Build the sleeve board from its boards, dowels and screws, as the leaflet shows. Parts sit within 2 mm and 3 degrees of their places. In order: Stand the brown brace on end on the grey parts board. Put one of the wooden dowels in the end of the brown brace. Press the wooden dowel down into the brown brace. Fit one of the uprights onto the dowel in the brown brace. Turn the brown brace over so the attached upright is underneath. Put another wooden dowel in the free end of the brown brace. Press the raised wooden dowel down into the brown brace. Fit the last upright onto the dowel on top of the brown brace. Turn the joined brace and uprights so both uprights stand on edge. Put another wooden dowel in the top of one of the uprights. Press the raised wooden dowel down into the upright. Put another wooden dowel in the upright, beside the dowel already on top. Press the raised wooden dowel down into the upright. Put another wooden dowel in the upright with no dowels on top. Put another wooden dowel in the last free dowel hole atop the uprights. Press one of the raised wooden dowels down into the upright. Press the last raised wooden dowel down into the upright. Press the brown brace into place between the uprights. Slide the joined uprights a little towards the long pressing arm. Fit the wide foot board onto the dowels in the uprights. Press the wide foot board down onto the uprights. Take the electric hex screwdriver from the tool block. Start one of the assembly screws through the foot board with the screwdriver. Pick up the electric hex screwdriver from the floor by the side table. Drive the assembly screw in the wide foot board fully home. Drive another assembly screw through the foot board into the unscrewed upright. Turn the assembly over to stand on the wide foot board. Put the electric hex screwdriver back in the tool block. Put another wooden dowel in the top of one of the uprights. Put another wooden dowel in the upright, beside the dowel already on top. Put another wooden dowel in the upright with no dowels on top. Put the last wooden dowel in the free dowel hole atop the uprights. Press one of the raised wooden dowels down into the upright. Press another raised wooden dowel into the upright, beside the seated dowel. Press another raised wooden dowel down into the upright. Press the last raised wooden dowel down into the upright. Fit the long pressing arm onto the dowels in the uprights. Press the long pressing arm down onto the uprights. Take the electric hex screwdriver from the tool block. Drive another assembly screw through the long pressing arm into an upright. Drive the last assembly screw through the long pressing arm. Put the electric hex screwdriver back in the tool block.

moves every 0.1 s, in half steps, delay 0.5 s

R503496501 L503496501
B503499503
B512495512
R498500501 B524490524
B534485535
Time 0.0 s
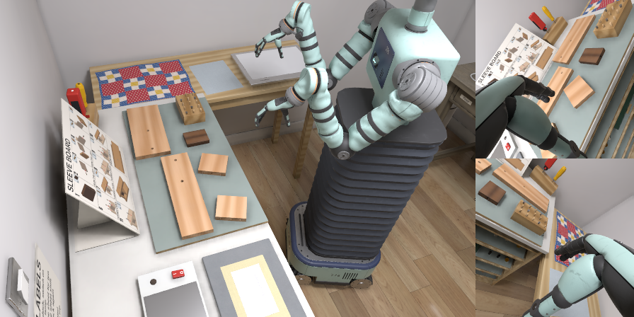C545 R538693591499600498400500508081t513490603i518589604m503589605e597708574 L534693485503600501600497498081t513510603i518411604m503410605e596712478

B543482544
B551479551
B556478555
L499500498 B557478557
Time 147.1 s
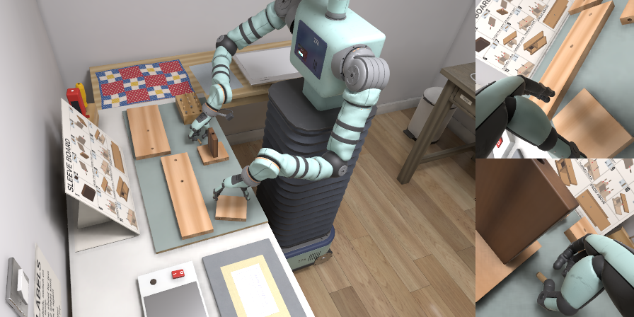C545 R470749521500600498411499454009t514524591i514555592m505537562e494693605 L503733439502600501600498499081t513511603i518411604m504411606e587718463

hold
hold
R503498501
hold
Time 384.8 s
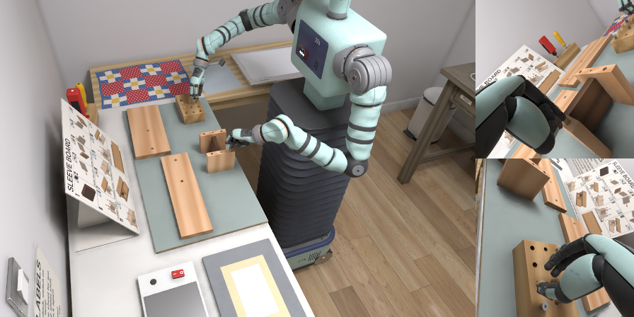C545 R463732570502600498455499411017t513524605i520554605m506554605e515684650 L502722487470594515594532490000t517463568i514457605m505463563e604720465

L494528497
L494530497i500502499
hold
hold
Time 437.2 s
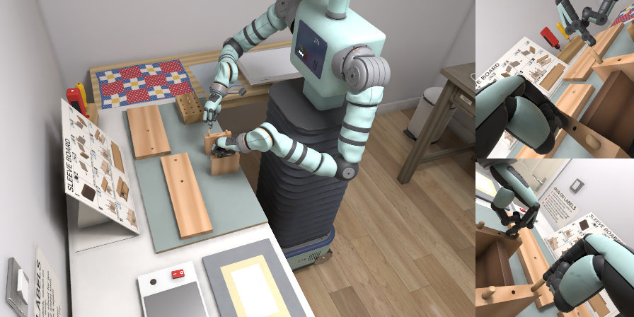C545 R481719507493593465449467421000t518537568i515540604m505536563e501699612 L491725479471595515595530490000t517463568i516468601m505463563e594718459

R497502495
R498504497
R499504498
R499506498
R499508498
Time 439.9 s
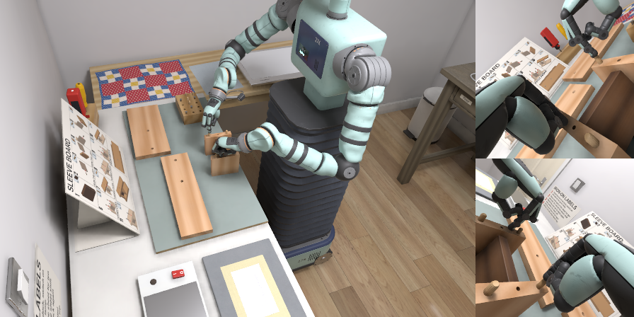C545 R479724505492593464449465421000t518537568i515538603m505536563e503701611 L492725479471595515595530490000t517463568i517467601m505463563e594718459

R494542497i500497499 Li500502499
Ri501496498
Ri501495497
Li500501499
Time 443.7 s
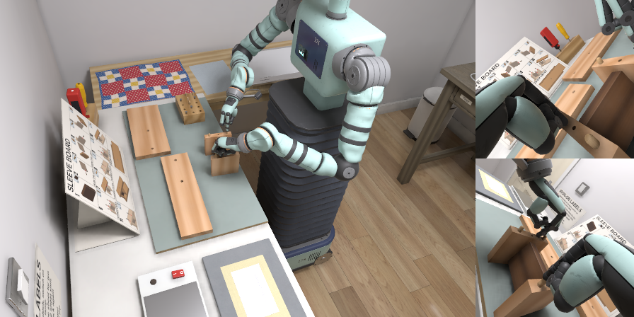C545 R495725510493593465449466421000t518537568i515540605m505536563e511706615 L491725479471595515595530490000t517463568i516468601m505463563e595718459

R494532497 Li498498501
R495532496
hold
Li499500500
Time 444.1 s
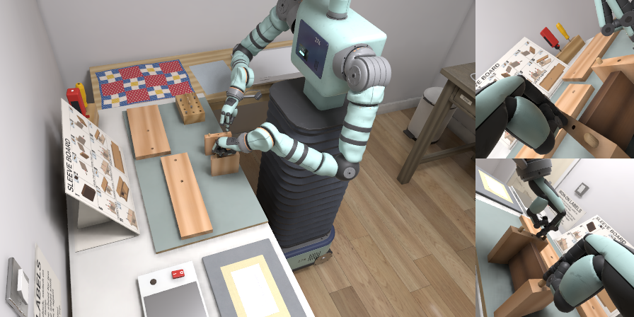C545 R495725510493593464449465421000t518537568i515540604m505536563e511706615 L492725479471595515595530490000t517463568i516467601m505463563e595718459

hold
Li499500500
Li499500500
Li499501500
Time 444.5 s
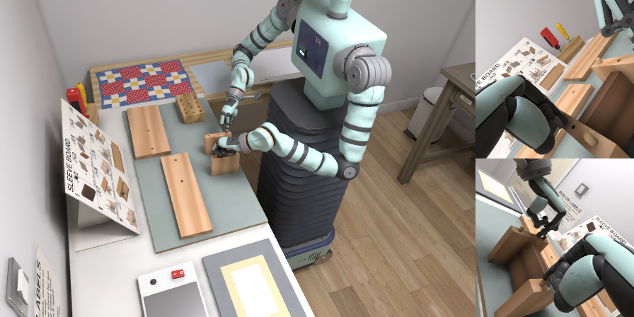C545 R495725510493593464449465421000t518537568i515539604m505536563e511707615 L492725479471595515595530490000t517463568i516467601m505463563e595718459

R496526498
R496520498
R496508498i499502500
R497494499
R499474498i499502500 L499504494i499499500
R500458496502502499500 L499498494
R497460490505510497500i500501500e483494471 L501484495
R494472482509518492500 L505468497i498497501
R495484480513524490500i500501500 L509458495503498498500i498495503
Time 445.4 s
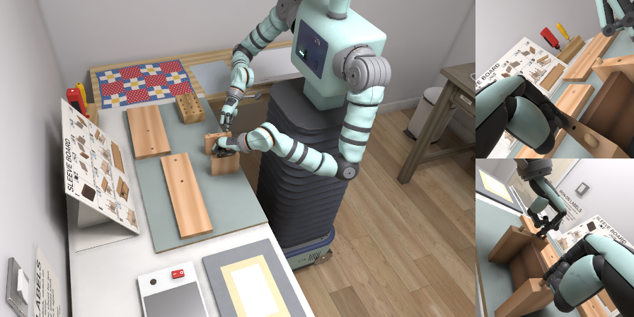C545 R495725510493593465449466421000t518537568i515540604m505536563e511706615 L491725479471595515595530490000t517463568i516468601m505463563e594718459

R495490480513526490500i500501500 L513458490508494493500i499494503
R493494481513526490500i500501500 L516472484513488490500
R492496479515526489500i500501500 L516488479515484486500i500498501
R492496479515526489500i499502501 L517494478517484485500
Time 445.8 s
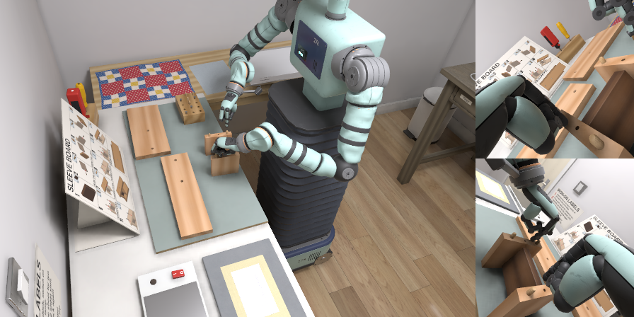C545 R494718508494595469442472424000t518537568i515538604m505536563e508706608 L491722478472595515595530490000t517463568i516467601m505463563e593718458

R492496479513526490500e500492440 L518496475519484484500i500499501
R491496480513526490500i499503501e486480445 L517498474519484484500i499499500
R491494480512526488500e486478448 L515496475519484484500
R492494482512526488500i500501500e487478447 L516496476517484485500
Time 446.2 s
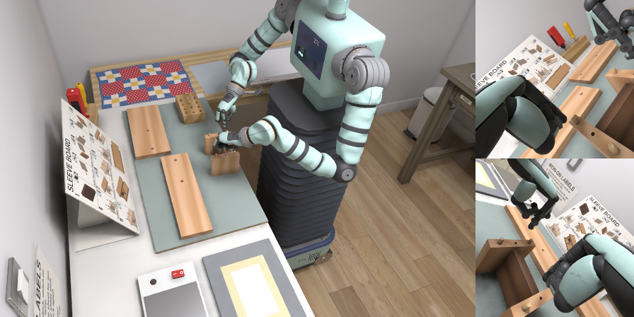C545 R493717505497598479428483433000t518537568i515538604m505536563e510708594 L494716475476595520597524499000t517463567i515462604m505463563e592716455

R492496482515526489500e490476448 L517496478517486485500
R492496482513526490500e491474449 L516496484514488487500
R492496482511524491500e492472454 L512494486510490489500i500501500
R494498485509520492500i500501501e489472462 L509496492508492493500
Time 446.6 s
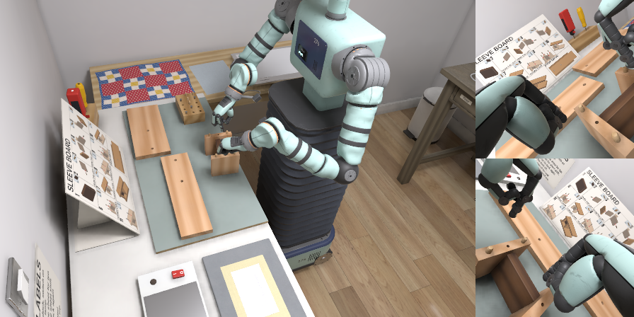C545 R491716500502599489415496448000t518537568i515539604m505536563e509705581 L497716469484593532598512514000t517463568i515461604m505463563e593715453

R496498489508516493500e487472473 L505496497504496495500i500500501
R497496495506512494500e487478482 L503498501
R497496499503506498500i500502501 L501498502500500500500
Re494492497
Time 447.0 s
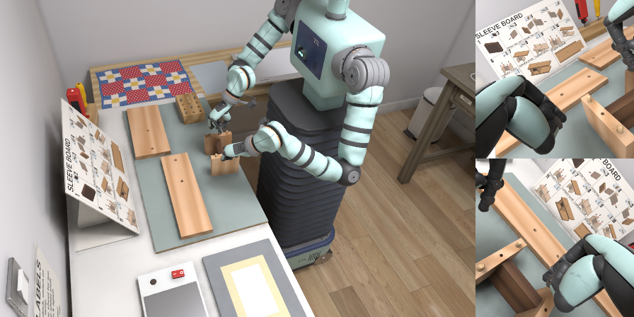C545 R490716496510600498406508466000t518537568i515538604m505536563e507700570 L500715464490590541597500525000t517463568i515460604m505463563e594714450

hold
hold
hold
R501498502
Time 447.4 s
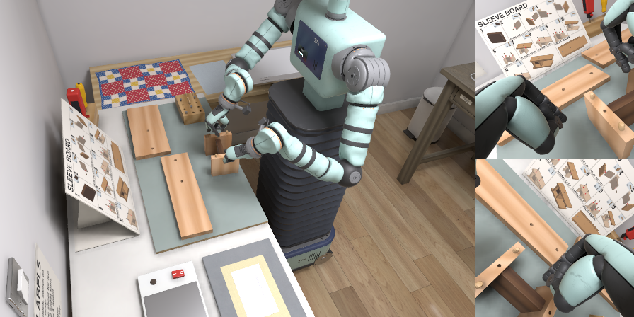C545 R489716494515599503404515478000t518537568i515539604m505536563e505695566 L501715463491589544596496527000t517463568i515461604m505463563e594714449

hold
L500496504
hold
hold
hold
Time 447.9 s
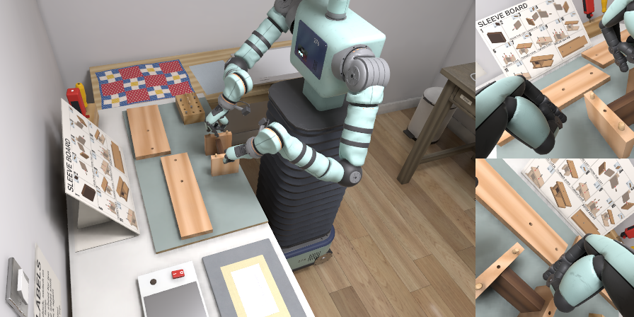C545 R489716493514599503404515478000t518537568i515541605m505536563e504695566 L501715463491589544596496527000t517463568i515461604m505463563e594714450

Rt500500502i499502501
Rt499498515i498514503
Rt497484532i497531503
Rt496465534i499542499
Rt496456522i500536496
hold
Rt499481499
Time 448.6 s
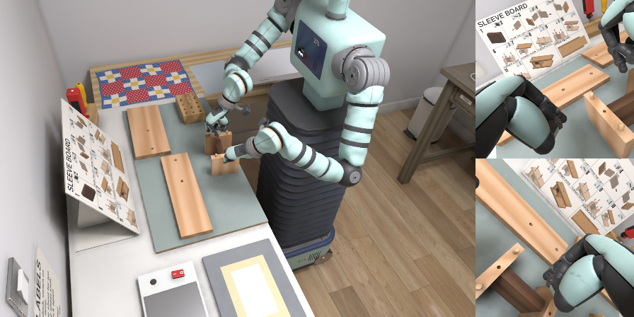C545 R489716493514599503404515478000t518537571i514543606m505536563e504695566 L501715463491589544596496527000t517463568i515461604m505463563e594714450

Rt500492498
Rt500496499
Li499498501
Lt500500509i498489503
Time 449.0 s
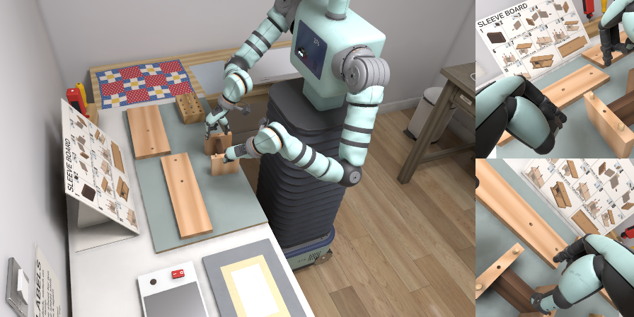C545 R489716493514599503404515478050t513497605i513583606m505536563e504695566 L501715463491589544596496527000t517463568i515461604m505463563e594714450

Lt498510528i497472504
Lt496533536i498459501
Lt496543527i500461497
Lt497539511
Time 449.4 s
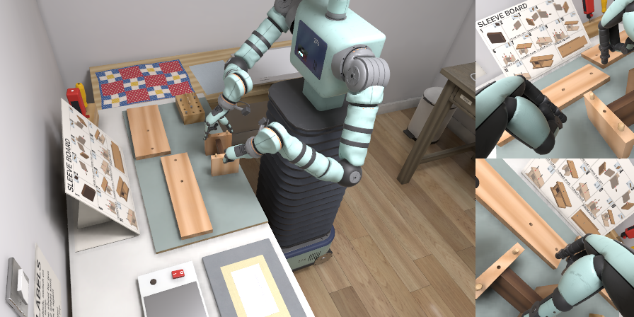C545 R489716493514599503404515478059t513489603i513585605m505536563e504695566 L501715463491589544596496527000t517463568i515461604m505463563e594714450

Lt499523500
hold
Lt500504499
hold
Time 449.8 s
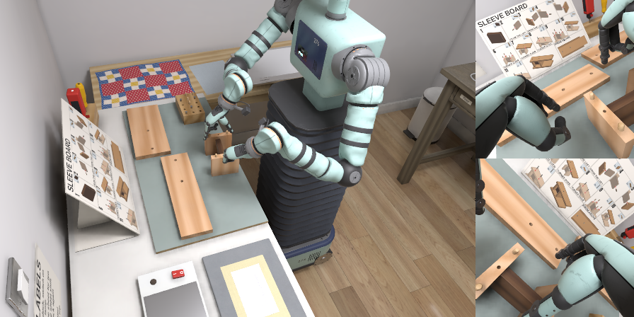C545 R489716493514599503404515478059t513489603i513585605m505536563e504695566 L501715463491589544596496527041t513494605i512419606m505463563e594714450

hold
hold
hold
hold
hold
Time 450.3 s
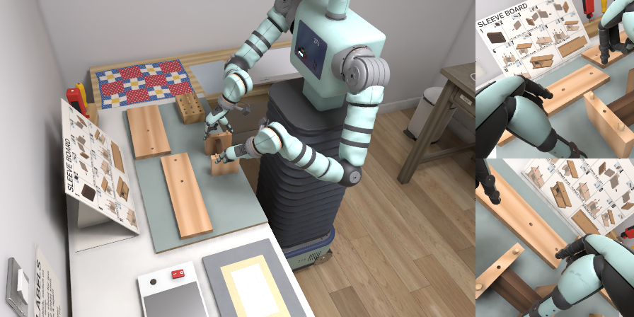C545 R489716493514599503404515478059t513489603i513585605m505536563e504695566 L501715463491589544596496527060t513510603i513411604m505463563e594714450

R502500503t500507501i500498500e494496501
R502502503t500513501i500492500e489492504
R503508505t500516501i500489500e488492507
R505516504t500513500e487492510
R505522504t500512500i500492499e484490512
R504526507498502501500t500507500i500489500e482490513
R509530507t500506500i500495500
R510530506t500504500i500495500
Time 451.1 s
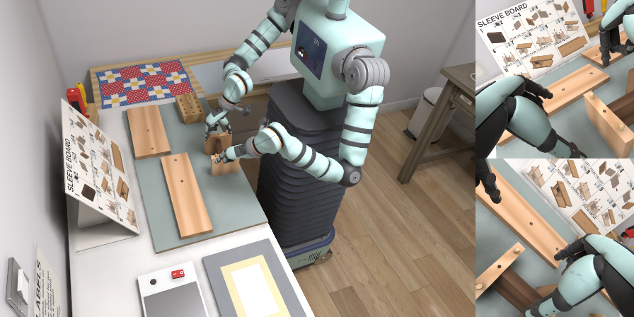C545 R489717494514599503404515478044t513500604i513577606m505536563e502694567 L501715463491589544596496527060t513510603i513411604m505463563e594714450

R509530507500500500500i500497500
R506530506t500503500
R507528505499500503500i500496500m500500499
R506526503t500501500i500499500m500501500
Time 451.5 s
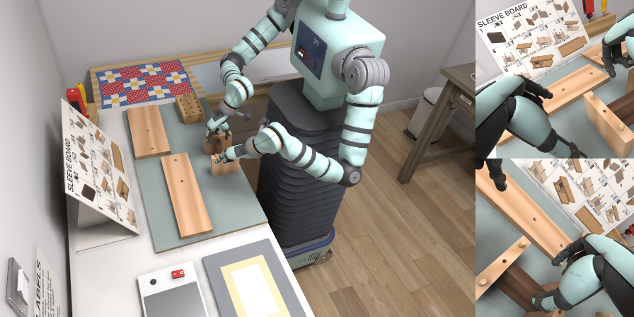C545 R490724494514599502403514479028t513511604i513566605m505536563e500693569 L501715463491589544596496527060t513510603i513411604m505463563e594714449

R506524503t500503500i500497500
R505520504t500501500i500501500
R504512502
R503504501
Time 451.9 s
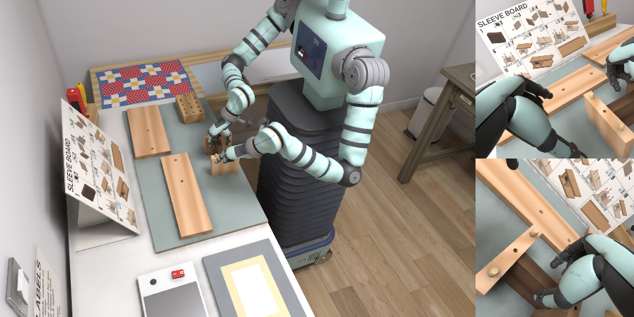C545 R492732495513599502403513479022t513515604i513563605m505536562e501695571 L501715463491589544596496527060t513510603i513411604m505463563e594714449

R501500502
hold
Rm500499500
hold
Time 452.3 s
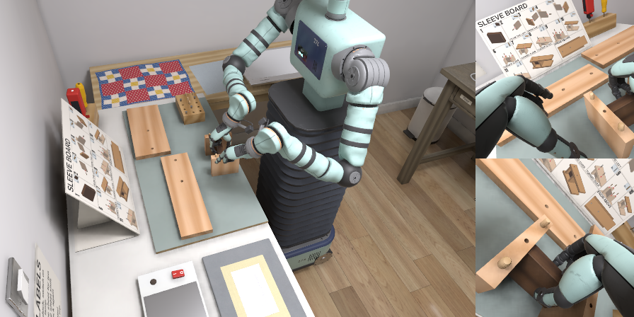C545 R492736495513599502403513479022t513516604i513563605m505537562e502697572 L501715463491589544596496527060t513510603i513411604m505463563e594714449

hold
hold
R503498505
R504496507
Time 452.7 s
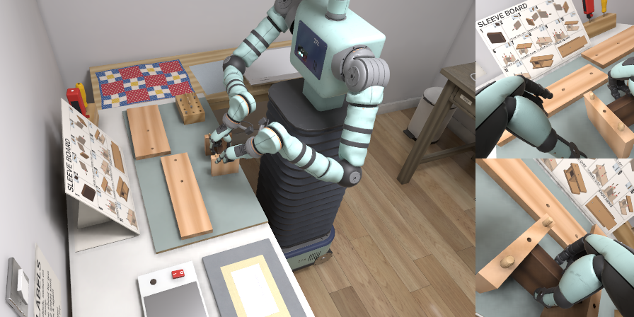C545 R492737495512599502403513479022t513516604i513563605m505537562e502697571 L501715463491589544596496527060t513510603i513411604m505463563e594714449

hold
hold
R499498503
hold
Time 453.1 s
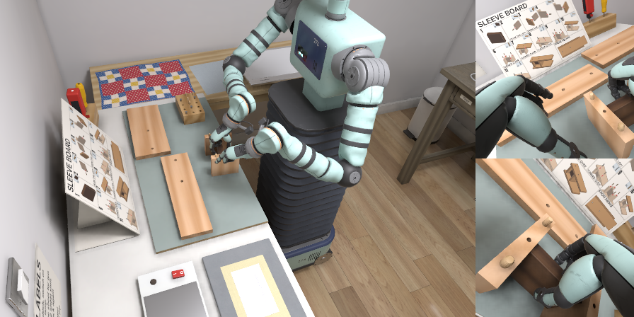C545 R493737495513599502403513479021t513516604i513563605m505536562e502697572 L501715463491589544596496527060t513510603i513411604m505463563e594714449

Rt499502500i499497500
Rt499505500i499495500
Ri500495500
Rt500504500i500494500
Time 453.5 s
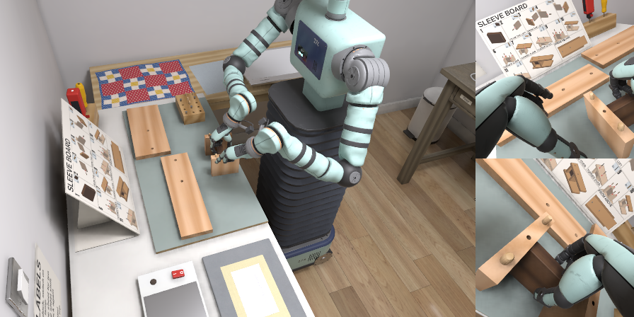C545 R493737495513599502403513479021t513516604i513563605m505536562e502697572 L501715463491589544596496527060t513510603i513411604m505463563e594714449

Rt500504500i500494500
Rt500504500i500494500
Rt500504500i500494500
Rt500504500i500498500
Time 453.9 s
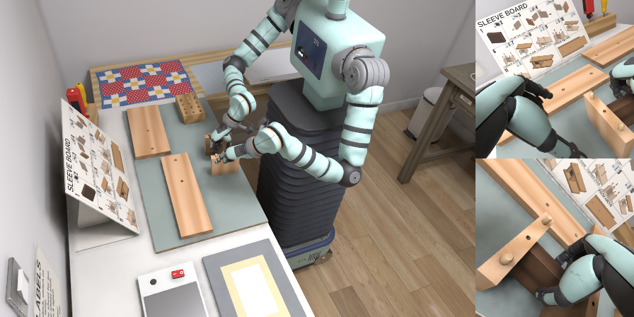C545 R493737495513599502403513479016t512519604i513560606m505536562e502697572 L501715463491589544596496527060t513510603i513411604m505463563e594714449

Rt500504500
Rt500505500
Rt500501500i500497499
Rt502516494i504480493m500500499
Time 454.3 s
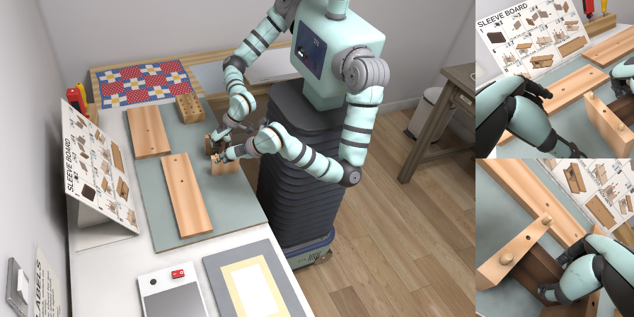C545 R492737495513599502403513479009t513524605i513555606m505536562e502697572 L501715463491589544596496527060t513510603i513411604m505463563e594714449

Rt504531484i507465481m500500497
Rt507541473i510457470
Ri508459470m500500497
Ri509459470m500500497
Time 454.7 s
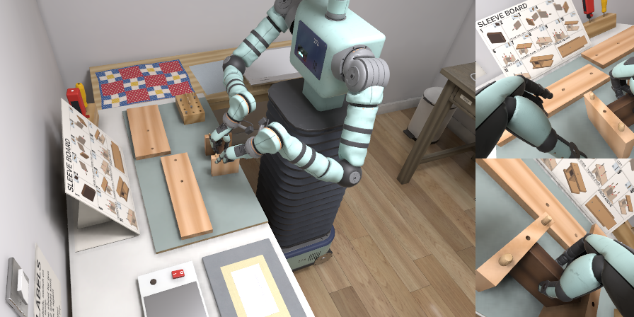C545 R493737495512599502403513479006t513527605i512555606m505536562e502697572 L501715463491589544596496527060t513510603i513411604m505463563e594714449

hold
Rt506539474m500500497
hold
hold
R501500502m500500498
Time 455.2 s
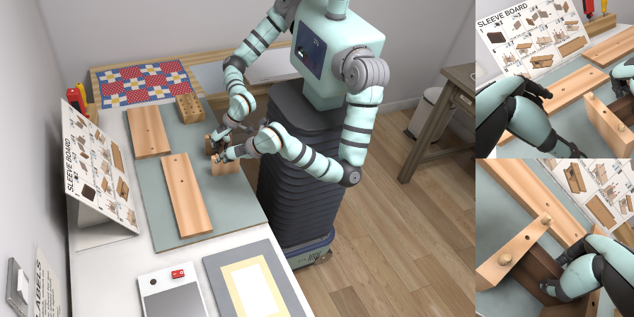C545 R493737495512599502403513479003t513529604i513552605m505536559e502697572 L501715463491589544596496527060t513510603i513411604m505463563e594714449

R501504502e496494500
R502506503
R502508503m500501498
R502508503499500503500
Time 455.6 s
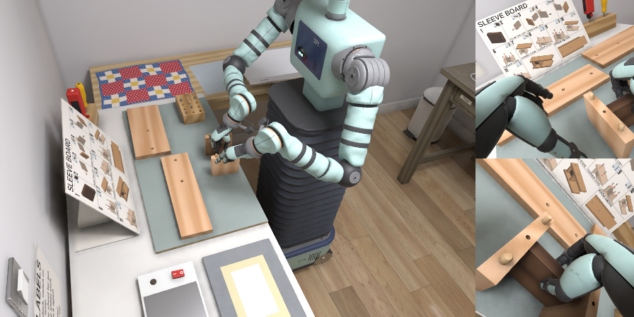C545 R493737495512599502403513478003t513529604i513553606m505536556e502697572 L501715463491589544596496527060t513510603i513411604m505463563e594714449

R502508503499500505500
R502508503499500505500
R503508505500500507500
R502508503498500508500
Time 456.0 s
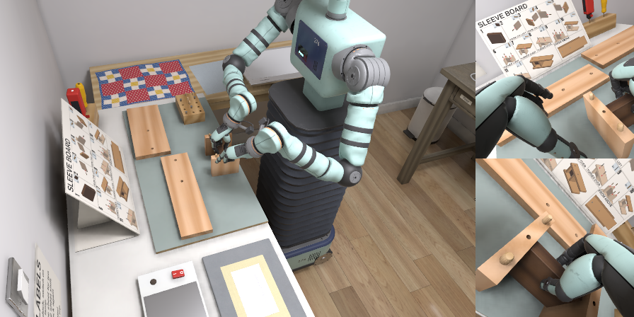C545 R493737495512599502403512479002t513530603i513553606m505536554e502696572 L501715463491589544596496527060t513510603i513411604m505463563e594714450

R502508503498500508500t507537476i511457469
R502508503500500507500
R502508503499500505500
R502508503497500506500
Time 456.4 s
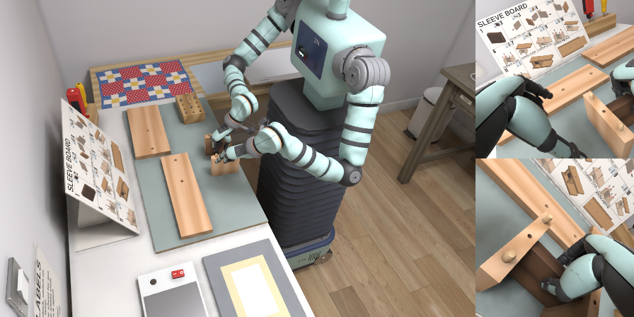C545 R493737495508600500403508478003t512530603i513553606m505537553e502697572 L501715463491589544596496527060t513510603i513411604m505463563e594714450

R502508503498500508500
hold
hold
hold
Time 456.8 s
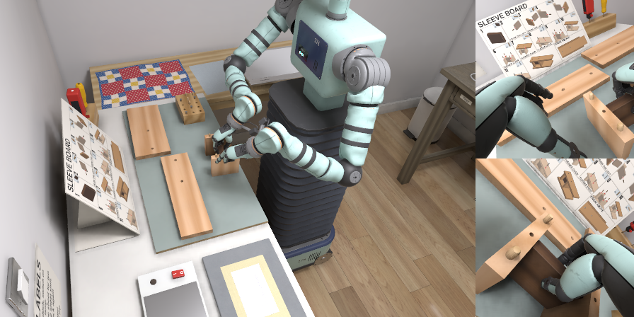C545 R493737495502600499402501478002t512531603i513554606m505537553e503697573 L501715463491589544596496527060t513510603i513411604m505463563e594714449

hold
hold
hold
R499502503t504522490i506471487
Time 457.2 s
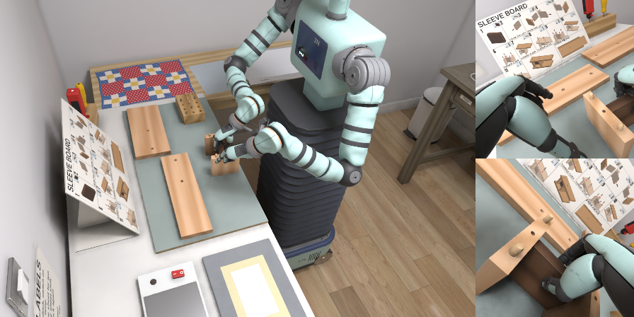C545 R493737495498600498402498478002t512531603i513554606m505537553e503698573 L501715463491589544596496527060t513510603i513411604m505463563e594714449

R499496503t500502499i500497499
Rt500499500i500501500
Rt500499500i500502500
R502494503i500502500
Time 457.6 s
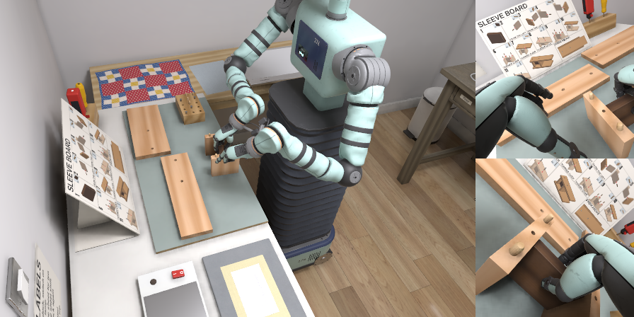C545 R493737495498600498402497478002t512531603i513554606m505537553e503698573 L501715463491589544596496527060t513510603i513411604m505463563e594714449

R502490503499500503500t500499500i500502500
R502484503499500505500t500491500i500507499m500499503
R501480502499500505500t500482500i500512499m500499506
R503472501498500508500t500480501i500515500m500499507
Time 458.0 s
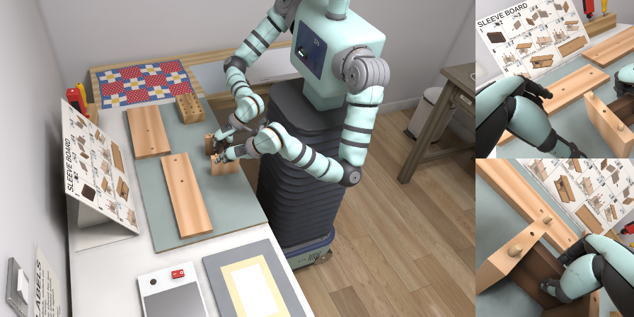C545 R493737495498600498402498478006t512528603i512556606m505537553e503698573 L501715463491589544596496527060t513510603i513411604m505463563e594714449

R505468501497500511500t500480501i500517500e498496497
R515472505496500514500t500482501i500517500m500500504
R523480507494500517500t501482499i501516498
R530490508495500519500t501487498
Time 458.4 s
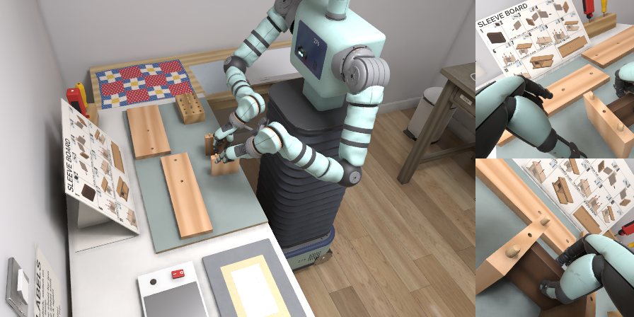C545 R493735496496600497402495478012t512524604i512560605m505537554e503698573 L501715463491589544596496527060t513510603i513411604m505463563e594714449

R536500509495500519500
R537504511495500519500
R534506510495500519500
R524510509496500514500
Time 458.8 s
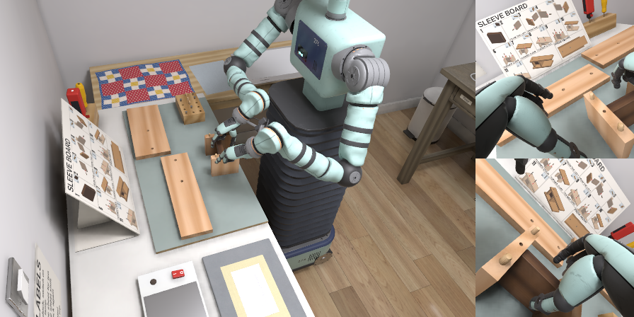C545 R495729496487599495403486478047t512500605i512582606m505536561e504699573 L501715463491589544596496527060t513510603i513411604m505463563e594714449

R514514508498500508500e503502501
R507512505
R502506503
hold
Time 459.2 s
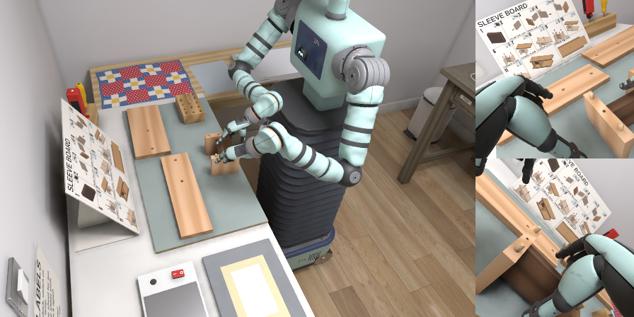C545 R502730497470595490407469479058t513490603i513586605m505536562e510704574 L501715463491589544596496527060t513510603i513411604m505463563e594714449

R501498502
hold
hold
hold
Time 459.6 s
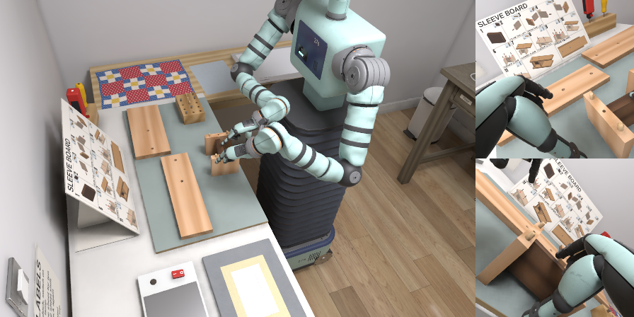C545 R504732498467594489408465480058t513490603i513586605m505536562e510704574 L501715463491589544596496527060t513510603i513411604m505463563e594714449

hold
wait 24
R497498502
R494498501
R494500501
